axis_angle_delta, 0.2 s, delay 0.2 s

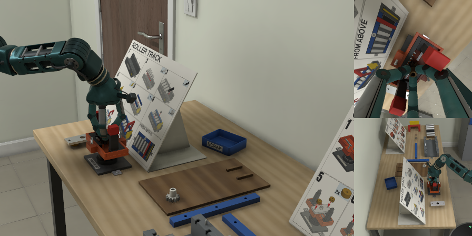R 270 -380 94, 0 0 -100, -91 42 0, 13, tips 0 -14 152, 13 7 153, -13 8 153. Base. Camera -606 -1254 646, 75 54 -38, 59 -81 1

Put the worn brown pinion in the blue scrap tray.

position: 0.0 0.0 3.6; gripper: 0.0; thumb: 0.0 0.4 -0.2; index: -0.5 -0.3 -0.2; middle: 0.5 -0.3 -0.2
base: 0.0 0.0 0.0
